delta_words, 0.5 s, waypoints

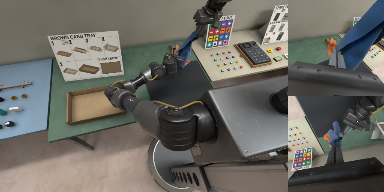R 299 444 630, -5 98 20, -97 0 -26, 2. L 234 627 657, 35 38 86, 93 -1 -38, 2. Base. Camera 1606, 4 88 48, 100 -4 0

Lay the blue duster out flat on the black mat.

R left 3 down 16 away 30 tipnear 2 L left 62 up 48 near 9 tipnear 16 cw 18 tipleft 23 close 1 B500500500
